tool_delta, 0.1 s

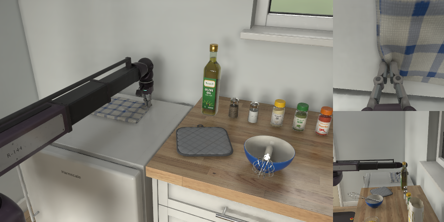R -94 642 1331, 3 100 0, -97 3 25, 3. Camera 655, 0 45 89, 100 1 0

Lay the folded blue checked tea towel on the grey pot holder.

R525481499516497508497
